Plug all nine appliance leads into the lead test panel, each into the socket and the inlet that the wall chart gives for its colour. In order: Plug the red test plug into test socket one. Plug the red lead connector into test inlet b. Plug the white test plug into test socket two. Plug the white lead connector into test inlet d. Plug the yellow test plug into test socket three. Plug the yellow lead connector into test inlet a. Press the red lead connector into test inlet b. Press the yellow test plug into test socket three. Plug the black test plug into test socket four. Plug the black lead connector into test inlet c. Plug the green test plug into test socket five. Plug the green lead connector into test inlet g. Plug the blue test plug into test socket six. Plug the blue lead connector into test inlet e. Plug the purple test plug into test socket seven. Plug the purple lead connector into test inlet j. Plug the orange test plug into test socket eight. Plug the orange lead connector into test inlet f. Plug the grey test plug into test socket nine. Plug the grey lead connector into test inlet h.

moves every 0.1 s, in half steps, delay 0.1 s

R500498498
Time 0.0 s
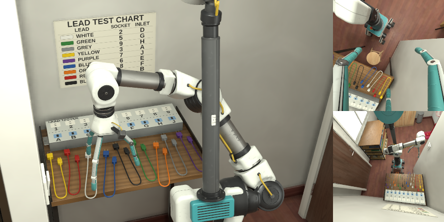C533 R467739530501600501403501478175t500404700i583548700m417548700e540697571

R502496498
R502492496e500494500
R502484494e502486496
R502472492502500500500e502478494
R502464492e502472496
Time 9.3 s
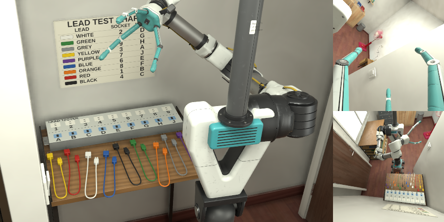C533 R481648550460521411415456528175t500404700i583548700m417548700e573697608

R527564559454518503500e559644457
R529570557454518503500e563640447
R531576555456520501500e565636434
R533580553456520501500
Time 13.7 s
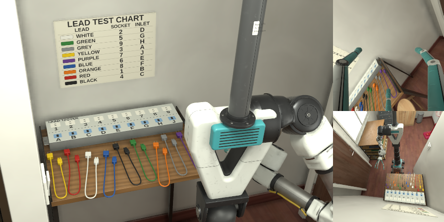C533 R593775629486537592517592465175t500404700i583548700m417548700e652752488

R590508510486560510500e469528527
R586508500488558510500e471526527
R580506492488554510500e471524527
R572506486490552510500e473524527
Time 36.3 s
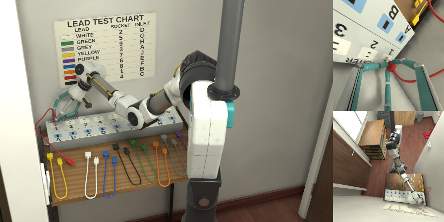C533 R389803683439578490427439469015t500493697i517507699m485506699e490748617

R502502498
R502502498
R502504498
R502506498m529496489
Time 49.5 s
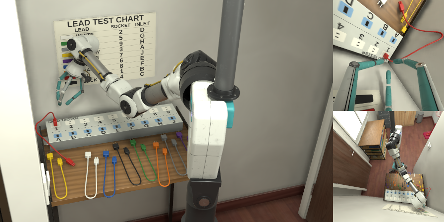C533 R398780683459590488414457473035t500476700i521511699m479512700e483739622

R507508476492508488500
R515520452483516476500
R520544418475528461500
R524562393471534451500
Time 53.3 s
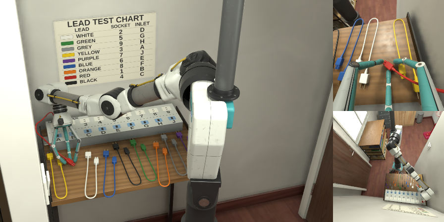C533 R413818630522585452410537524033t500477700i520511699m481511699e466731608

Rt500504499i495498499m504497499
R504494496t500510497i488493496m513492496
Rt500515494i482489492m519489492
Rt500516494i482489493m519489492
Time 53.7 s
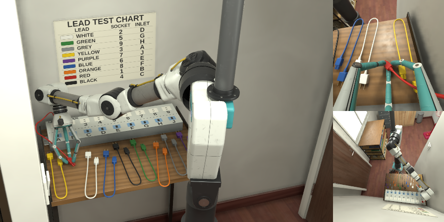C533 R413818629522585452410537523013t500486698i511506698m489507698e466731608

Rt500515495i485491494
Rm517488492
R506494496t500514495i485490493m517487492
R506492498
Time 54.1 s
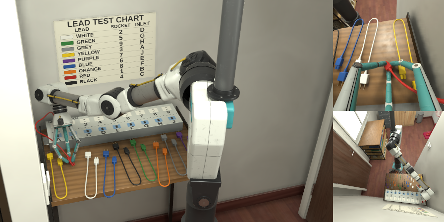C533 R413818629522585452410537523011t500487698i509506697m490507698e466731608

R506482500500500502500t500515495i484490493m518487492
R506470506i484490493m518486491
R506454516500496514500e508516490
R511442532503490532500e519538476
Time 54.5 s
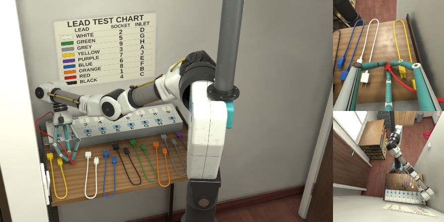C533 R413815630521585452410536523010t500487698i509505697m490506698e467732607

R515436546503486550500e517542458
R519438558507482562500e515538458
R522446566510482566500e517532472
R518456570516480568500
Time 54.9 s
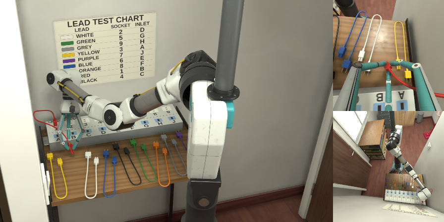C533 R413806638500589454402508516010t500487698i509505697m490506698e470739600

R514460572520480568500
R512464572524478567500m518485491
R512468570528480567500
R512474568530480565500
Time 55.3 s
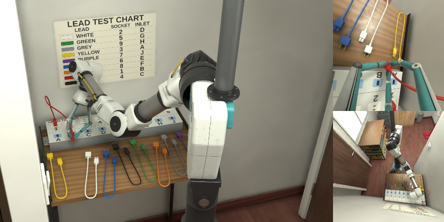C533 R413800651470587462405469504010t500487698i509505697m490506698e476746598

R512480566531482563500
R509490558531486553500
R509502548527490543500t500516494i486490494m518485491
R507514534519494528500
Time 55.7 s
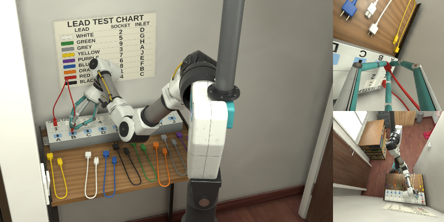C533 R412797663444578472421439487010t500487698i508505697m490505698e484753598

R504520520510498516500
R504516510504500508500
hold
hold
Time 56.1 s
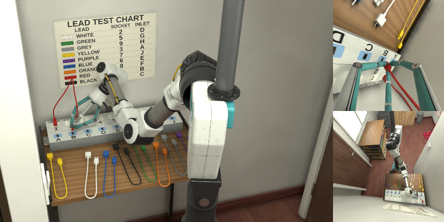C533 R412800667437574475428433482010t500487698i509504697m490505698e488755599

hold
hold
Rm518484490
R500496498
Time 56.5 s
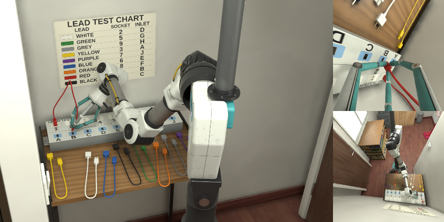C533 R412801667437574475428433482010t500487698i509504697m490505698e488755598

R498496500
hold
hold
hold
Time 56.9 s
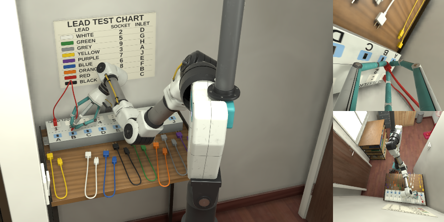C533 R412801667437574475428433482010t500487698i508504697m490505698e488755599

R500496498504492496500
R496494498506484492500
R494492498510474486500i487490494m518484490e489476544
R492490500514468482500
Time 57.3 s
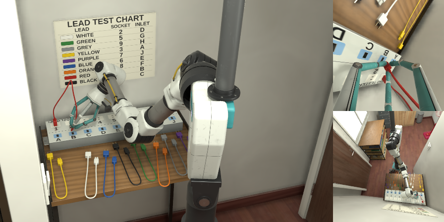C533 R411800667440576474428435477010t500487698i508504697m490505698e488755600

R492490498516464480500
R492492496515462478500
R492492496513462478500t499517494i488491495
R492494494513464478500
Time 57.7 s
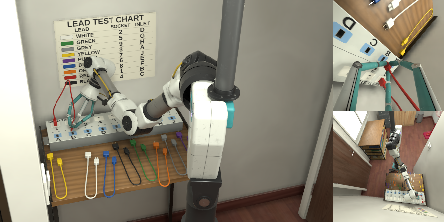C533 R411800667456584469427446457010t500487698i509504697m490505698e486750607

R492496494515464478500
R492500492516464480500
R490500494516462480500
R492504492514462480500
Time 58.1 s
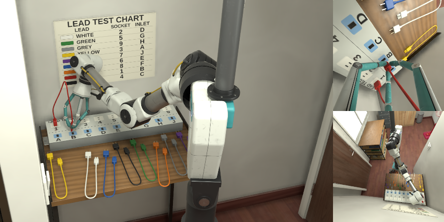C533 R410801667473591469433460438010t500487698i509504697m490505698e483745614

R494502494514468482500
R498502492510476486500i488492495m518483490
R500498494508486492500
hold
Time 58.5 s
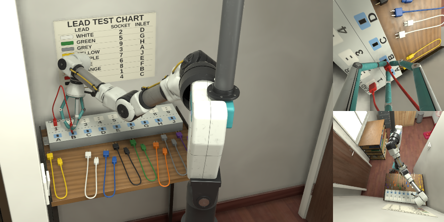C533 R410802666488595472441471425010t500487698i509504697m490505698e480740618

hold
hold
hold
hold
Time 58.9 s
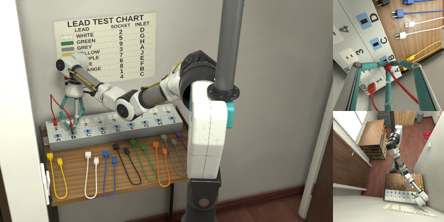C533 R410802666489596473442472423010t500487698i509504697m490505698e479739618

Rt499518493i489492495m518482490
hold
Rt499517494i489492496
hold
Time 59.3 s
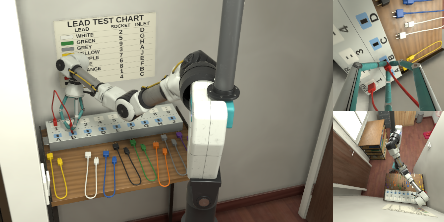C533 R410802666489596473442472423010t500487698i509504697m490505698e479739618

hold
hold
hold
hold
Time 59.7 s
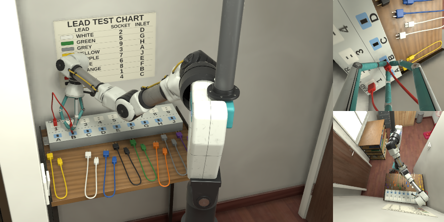C533 R410802666489596473442472423010t500487698i509504698m489505698e479739618

hold
R506498498502508496500
R506500496504514494500
R506502496504514494500
R504504496t499517494i490492496
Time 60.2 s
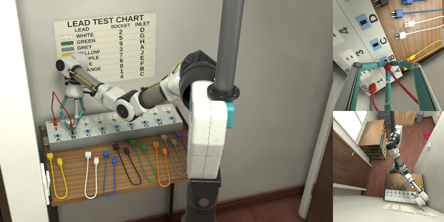C533 R410802666490596474439474425010t500487698i509504698m489505698e479740617

hold
R502504498
R502504498
R502504498500500500500
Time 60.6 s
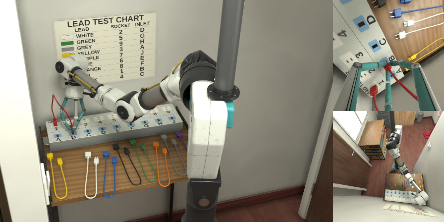C533 R410803666491597476436475427010t500487698i509504698m490505698e480740616

R504502498
R504500498
R504500498
Rt499517493i491493495
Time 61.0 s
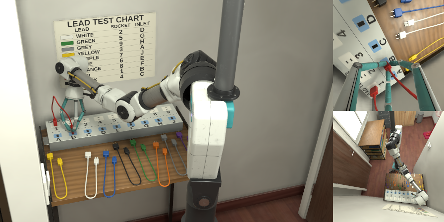C533 R410804666491597476436475427010t500487698i509504698m490505698e480740617

hold
hold
Rt499516494i491493496m518481489
hold
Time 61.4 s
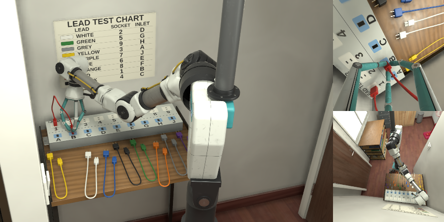C533 R410805666491597476436475427010t500487697i509504697m490505698e480740617

R502500498t499524490i483488492m526477484
R502504498t499526489i482487491m527476483
R500510496t499526489i481487491
R500514496t499523491m527476483
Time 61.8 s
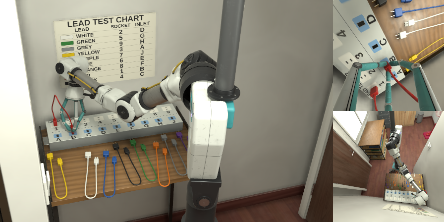C533 R410805666491597476436475427009t500488697i508504697m490505697e480740617

R500518496
R500520496t499522491i482487491
R500520496
R500524496
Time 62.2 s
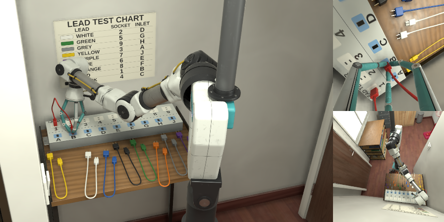C533 R410806666491597476436476427009t500488697i508504697m490505697e480740617

R500528496
R500530496t499522492i483487492
R500526496i473485486m529484486
hold
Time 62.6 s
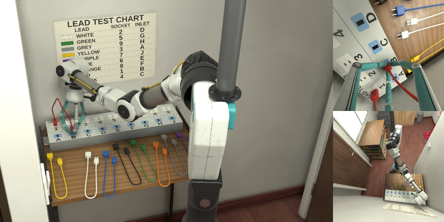C533 R410808666490597476436476427008t500489696i508504697m491506697e480740617

R498518496
R496504494
R496496494
R496492496
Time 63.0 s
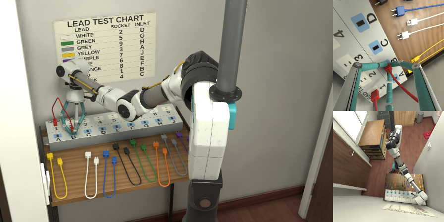C533 R411808666491597476436476427007t500490696i507505697m492508697e480739618

R498490496
hold
R498494496
R498496496
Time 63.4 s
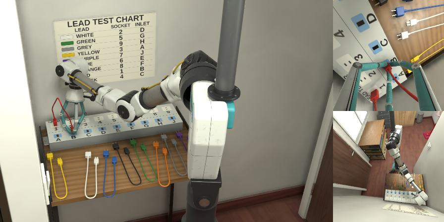C533 R410808666491597476436476427008t500489696i507505697m492507697e480740617

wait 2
Rt500511496i487492494m515491494
Rt500501500i500500501m500500501
Rt500499500i501500500m499500500
R498498496t500499500i501501500m499501500
Rt500499500i501501499m499501499
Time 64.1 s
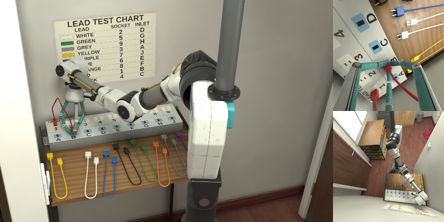C533 R410808666491597476436476427012t500487697i510505698m490508698e480740617

Rt500498500i502501500m498501500
Rt500493501i507504501m493503501
Rt500489502i508504501m492502501
Rt500488503i507504502
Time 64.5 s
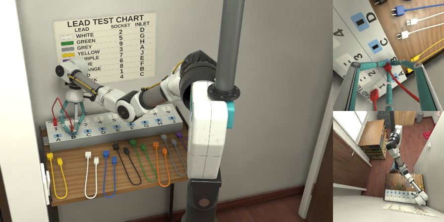C533 R410808666491597476436476427021t500484697i514508698m486511699e480740617

Rt500488503m497501500
R504498498t500487504m498501501
R506496498t500487503
R508488500t500487503
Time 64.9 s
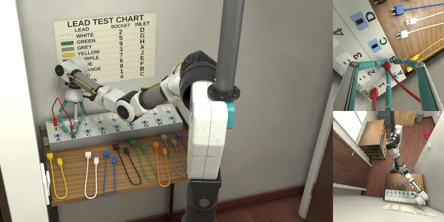C533 R410807666491597476436475427032t500478699i519511699m480512699e480740617

R508482500
R510466504t500492502i501500500
R514446506t500498501e492488506
R532424515506494504500t500507499
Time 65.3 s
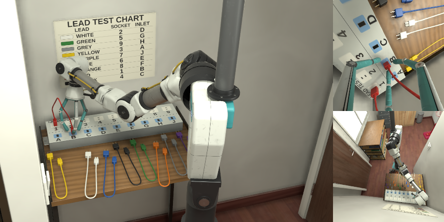C533 R411804667491597476436476427041t500466701i520511699m480512700e480740617

R559410529514486508500t500510498
R583420536530472513500
R593446530544460517500t500504500
R590482510554448519500t500502500
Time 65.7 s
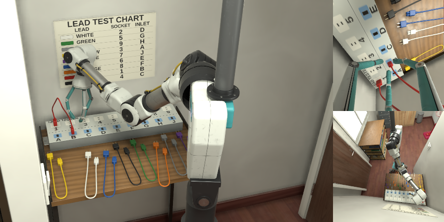C533 R419791673487598485444480419034t500476699i520511700m480512700e484744617

R580510492560444517500t500501500
R567526474564442513500
R553536459566444506500e655574448
R539544441568446500500e653560444
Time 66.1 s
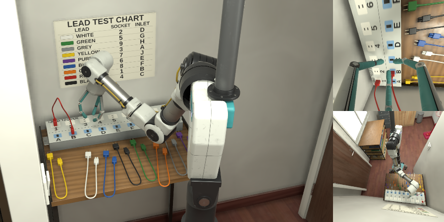C533 R431793674478597514473508404033t500477700i520511700m480512700e507759612

R524550425568448496500e649544445
R512558412570448492500e639530449
R500564398570450488500
R487568386570454484500
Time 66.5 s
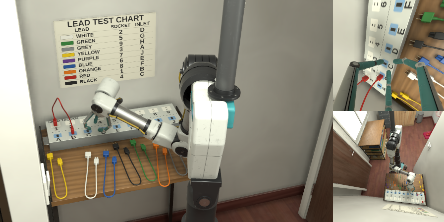C533 R435800665471586543503545411033t500477700i520511700m480512700e532768603

R479568376568458482500
R473562385558464485500
R476554405542474489500
R481538438526486493500
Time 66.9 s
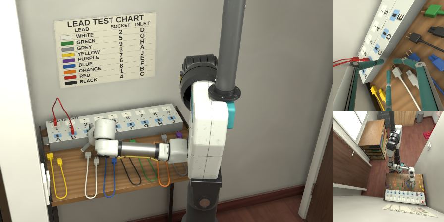C533 R431810647466569564526572436033t500477700i520511700m480512700e544770596

R489522468
hold
hold
hold
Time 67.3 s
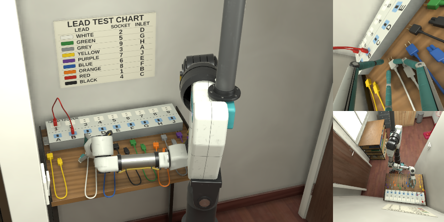C533 R429814642465564568530577444033t500477700i520511700m480512700e544771593

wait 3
R502498500
hold
hold
R502506506492504500500t500497500i502502500m498501500e492502494
R502516512484508498500
R500522512484508498500
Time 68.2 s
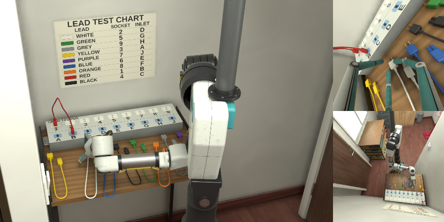C533 R429815642465565568530576443035t500476700i521512700m480512700e544771593

R498520510
hold
R502504502
hold
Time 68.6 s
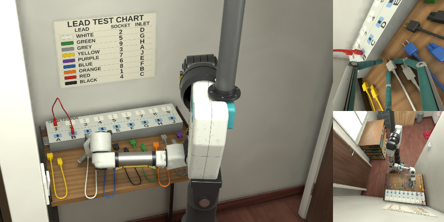C533 R429818644468570564529572437038t500474700i522512699m478512699e541771592

Rm499501500
hold
Rm499502500
Rt500506500i496499501m505498501
Rt500512500i491496501m510496501
Rt500504499i495498499m505499499
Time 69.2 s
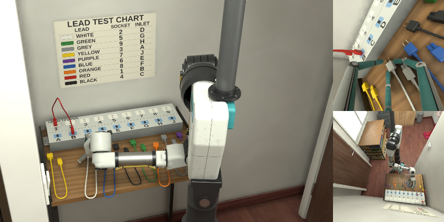C533 R429819644468570564529572436031t500478700i520510700m480510700e541771592

Rt500507497i488495496m511495496
Rt500511495i480490492m519491492
Rt500515494i476488490m523488490
Ri477491491m523490491
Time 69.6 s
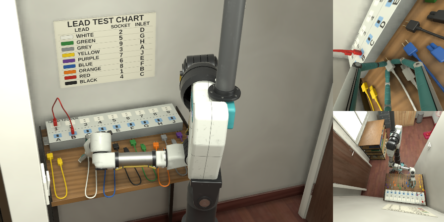C533 R429819644468570564529572436017t500490696i517505699m483506698e542771592

Rt500506498i477493491m523491491
Ri476493491
Rm523492491
hold
R500494498i476494491
R500486496
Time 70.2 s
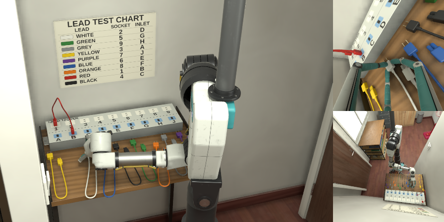C533 R429819644468570564529572436016t500491695i516504698m483505698e542771592

R498476492i475494491
R490460484500504502500
R473440477498508506500m524493491
R459424469494514512500t500505499
